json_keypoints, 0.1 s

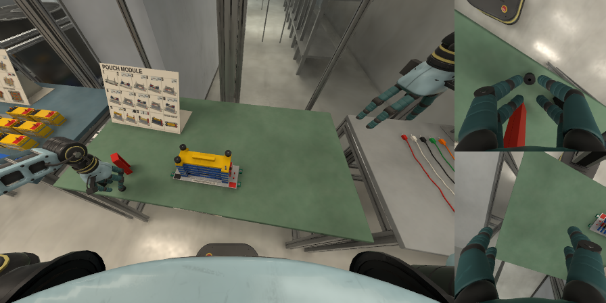R 450 -439 340, 0 0 -100, -25 97 0, 112, tips 19 -66 131, 19 66 131, -19 66 131, -19 -66 131. L 369 445 63, 0 0 -100, -38 92 0, 21, tips 19 19 131, 19 -19 131, -19 -19 131, -19 18 131. Base. Head 0 54. Camera 126 1 622, 58 0 -81, 0 -100 0
{"right": {"points": [449.5, -438.7, 460.0, 465.9, -502.7, 340.2, 433.2, -375.2, 339.8], "thumb": [18.6, -66.1, 131.1], "index": [18.6, 65.9, 131.1], "middle": [-18.6, 65.9, 131.1], "ring": [-18.6, -66.0, 131.1]}, "left": {"points": [369.3, 445.3, 182.6, 360.8, 464.4, 62.6, 376.7, 426.1, 62.6], "thumb": [18.7, 18.7, 131.0], "index": [18.6, -19.0, 130.9], "middle": [-18.6, -18.7, 131.1], "ring": [-18.6, 18.4, 131.1]}, "base": [0.0, 0.0, 0.000], "head": [0.002, 0.950]}

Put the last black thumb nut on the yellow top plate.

{"right": {"points": [449.1, -439.2, 460.0, 465.5, -503.1, 340.0, 432.8, -375.5, 339.9], "thumb": [18.6, -65.8, 131.2], "index": [18.6, 65.7, 131.2], "middle": [-18.6, 65.7, 131.2], "ring": [-18.6, -65.7, 131.2]}, "left": {"points": [368.5, 445.3, 180.1, 360.3, 464.7, 60.1, 376.3, 426.0, 60.0], "thumb": [18.7, 18.9, 131.1], "index": [18.6, -19.0, 131.2], "middle": [-18.6, -19.1, 131.2], "ring": [-18.6, 18.8, 131.2]}, "base": [-0.1, -0.1, 0.000]}
